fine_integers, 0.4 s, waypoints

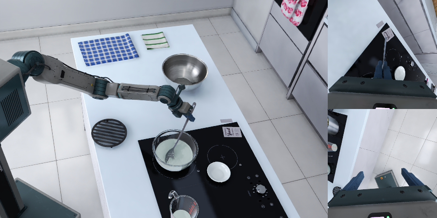R 442 -382 362, 31 14 -94, -31 -92 -24, 110. L 702 601 147, 59 29 -75, 81 -22 55, 2. Camera 1055 -593 1578, -26 61 -75, 88 47 8
44216,-38191,36203,-28723,5187,-4187,11000,70153,60121,14730,20820,18371,10094,163

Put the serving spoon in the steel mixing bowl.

44175,-38252,36190,-28713,5185,-4203,11000,68103,62090,22964,20177,19581,10338,38
